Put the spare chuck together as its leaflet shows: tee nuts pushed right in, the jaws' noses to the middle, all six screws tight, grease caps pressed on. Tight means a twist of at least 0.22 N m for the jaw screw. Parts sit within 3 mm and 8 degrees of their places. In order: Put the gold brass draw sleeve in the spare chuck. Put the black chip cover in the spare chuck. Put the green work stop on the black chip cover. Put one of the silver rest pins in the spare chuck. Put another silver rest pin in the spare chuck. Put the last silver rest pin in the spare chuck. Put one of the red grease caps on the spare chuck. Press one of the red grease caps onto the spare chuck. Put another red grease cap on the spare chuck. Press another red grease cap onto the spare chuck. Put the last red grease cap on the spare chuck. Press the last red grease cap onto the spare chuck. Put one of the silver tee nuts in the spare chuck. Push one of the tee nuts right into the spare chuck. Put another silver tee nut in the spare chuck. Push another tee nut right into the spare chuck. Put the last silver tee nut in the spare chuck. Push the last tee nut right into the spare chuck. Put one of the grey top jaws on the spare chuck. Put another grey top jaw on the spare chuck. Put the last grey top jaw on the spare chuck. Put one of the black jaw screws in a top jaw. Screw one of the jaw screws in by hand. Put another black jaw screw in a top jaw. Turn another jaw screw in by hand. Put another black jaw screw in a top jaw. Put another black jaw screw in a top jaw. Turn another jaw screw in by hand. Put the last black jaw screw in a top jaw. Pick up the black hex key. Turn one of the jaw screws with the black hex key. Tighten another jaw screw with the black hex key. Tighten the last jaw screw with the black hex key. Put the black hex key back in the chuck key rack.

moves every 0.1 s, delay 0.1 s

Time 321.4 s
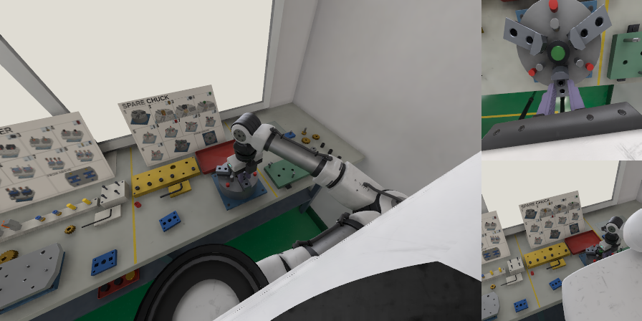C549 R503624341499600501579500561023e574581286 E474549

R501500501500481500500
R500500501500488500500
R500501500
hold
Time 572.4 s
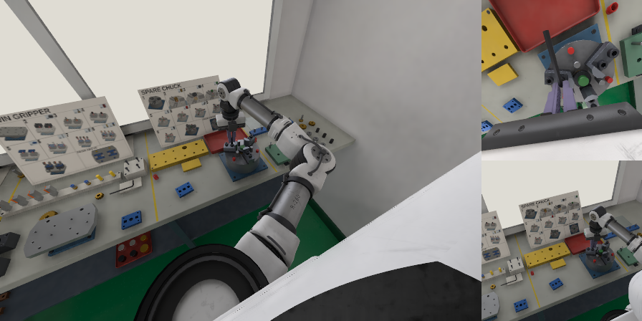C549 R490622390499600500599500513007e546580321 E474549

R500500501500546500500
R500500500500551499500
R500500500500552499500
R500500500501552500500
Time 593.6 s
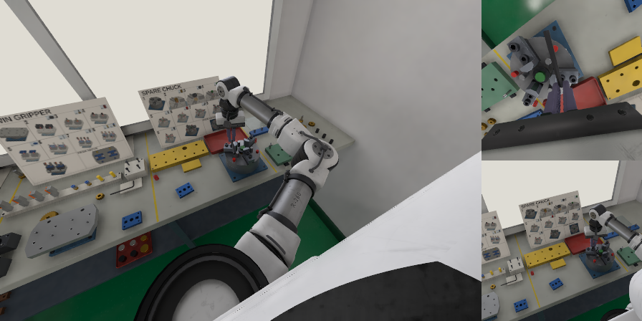C549 R490620389500600499401500484007e546577321 E474549

R500503500500500500500
R500503500500506500500
R500502500500512500500e501498499
R500502500500515500500
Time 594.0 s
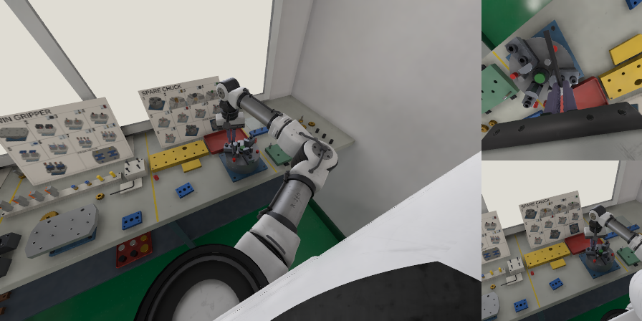C549 R490621389500600499400500492007e547577321 E474549

R500502500500515500500
R500502500500510500500
hold
hold
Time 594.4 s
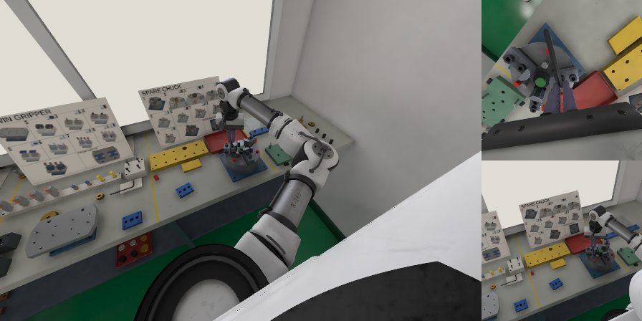C549 R490621389500600499400500506007e547577321 E474549

R500502500500506500500
R500502500500511500500
R500502500500514500500
R500502500500515500500
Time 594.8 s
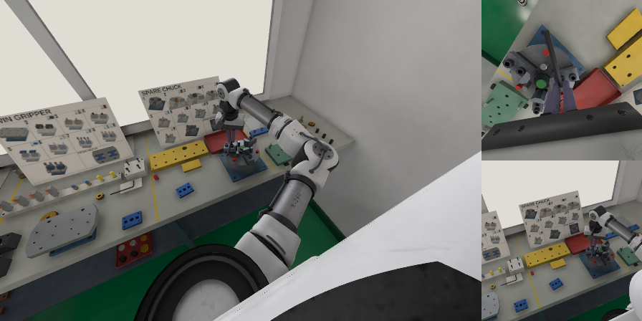C549 R490621389500600500402500519007e547577321 E474549

R500502500499515500500e500499500
R500502500499513500500
R500502500500508500500
hold
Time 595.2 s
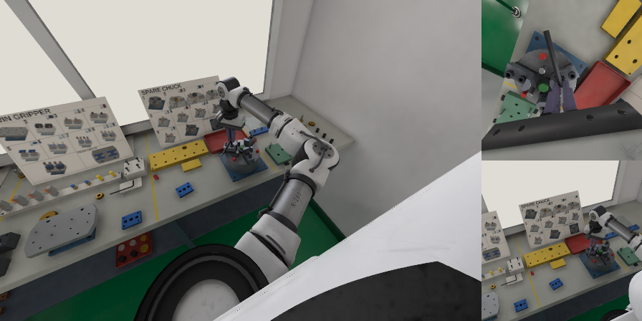C549 R490620389500600499407500536007e547576321 E474549

hold
R500502501500506500500
R500502501500512500500
R500502500500514500500
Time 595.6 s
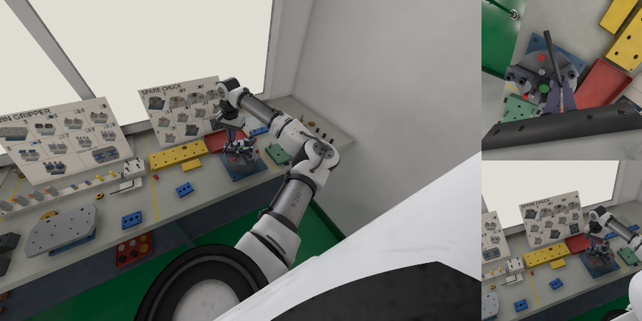C549 R490620389500600499410500544007e547577321 E474549

R500502500500514500500
R500502500500515500500
R500502500499514500500e500498500
R500502500499509500500
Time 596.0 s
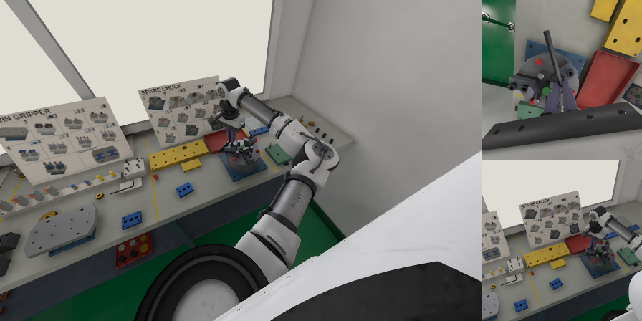C549 R489621389500600499421500561007e547577321 E474549

hold
hold
R500502501500506500500
R500502501500511500500
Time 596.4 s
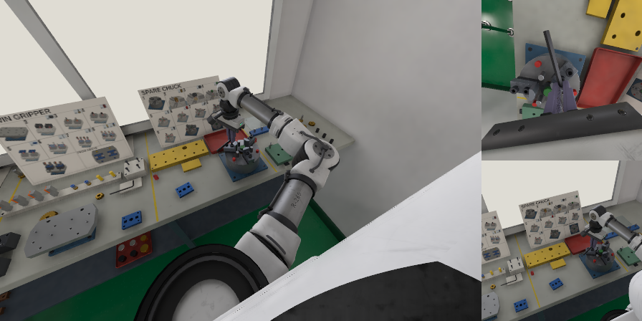C549 R489621389499600499425500566007e547577321 E474549

R500502500500514500500
R500502500500515500500
R500502500500515500500
R500502500500513500500
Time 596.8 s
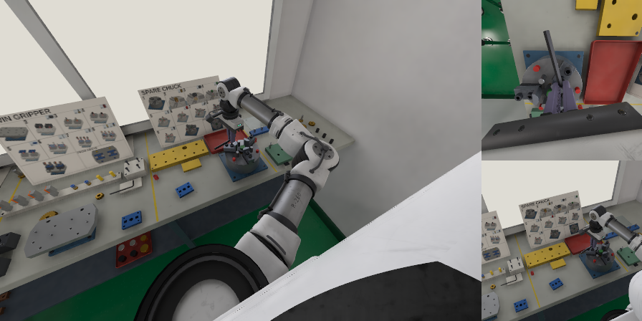C549 R489621389499600499442500582007e547577321 E474549

R500502500500508500500
hold
hold
R500502501500506499500
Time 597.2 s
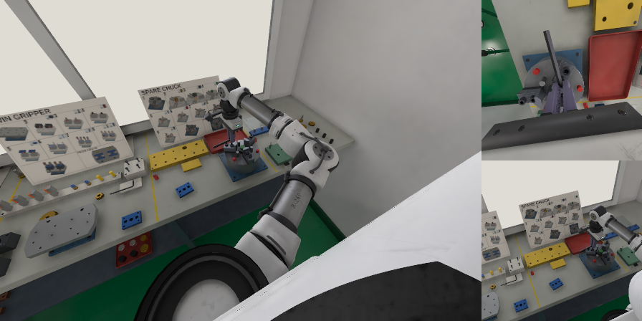C549 R489621389499600500446500584007e547578321 E474549

R500502501500512499500e500498500
R500502500500514500500
R500502500500514500500
R500501501500515500500
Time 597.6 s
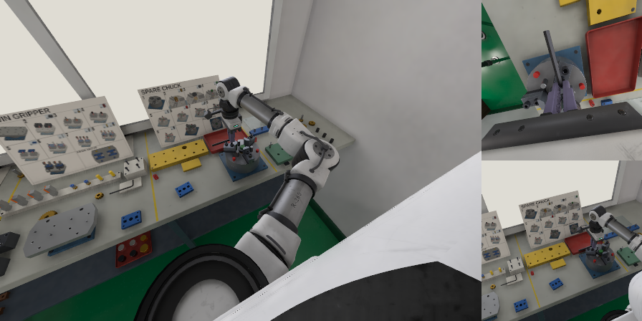C549 R489620389499600500463500593007e547577321 E474549

R500500501500514500500
R500500501500509500500
hold
hold
